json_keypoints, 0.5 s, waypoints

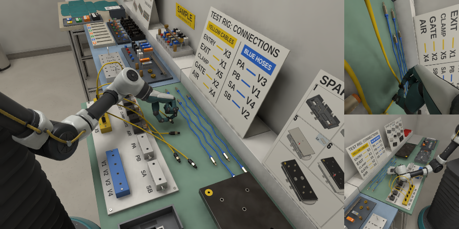R 467 -429 883, -33 -49 -80, 83 -56 0, 3, tips 18 34 106, 18 58 108, 6 45 62, -10 42 56, -22 41 51. Base. Camera -166 -668 1480, 72 27 -64, 35 -94 0
{"arm": {"points": [507.0, -369.3, 979.9, 457.9, -422.3, 883.4, 476.7, -435.0, 883.5], "thumb": [17.6, 34.0, 106.5], "index": [18.2, 58.3, 108.0], "middle": [6.3, 44.9, 62.5], "ring": [-10.2, 41.7, 56.4], "little": [-21.7, 41.4, 50.9]}, "base": [0.0, 0.0, 0.000]}

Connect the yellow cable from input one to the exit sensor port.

{"arm": {"points": [509.9, -372.4, 996.1, 464.0, -420.3, 895.7, 480.6, -431.5, 895.5], "thumb": [18.7, 44.1, 101.4], "index": [19.8, 48.3, 102.8], "middle": [6.4, 45.0, 62.2], "ring": [-10.2, 43.7, 55.4], "little": [-21.1, 40.8, 51.1]}, "base": [-0.1, -0.2, 0.000]}
